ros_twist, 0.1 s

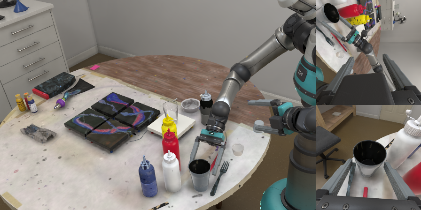R 468 146 822, 45 70 -55, 84 -54 0, 80. L 301 191 1054, 43 -80 -41, 19 -36 91, 72. Camera 597 1051 1702, 0 -84 -55, -99 8 -11

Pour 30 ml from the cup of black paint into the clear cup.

right_twist: {linear: {x: 0.035, y: 0.058, z: -0.044}, angular: {x: 0.00, y: 0.00, z: 0.00}}
right_gripper: {position: 0.080}
left_twist: {linear: {x: 0.000, y: 0.000, z: 0.000}, angular: {x: 0.00, y: 0.00, z: 0.00}}
left_gripper: {position: 0.072}
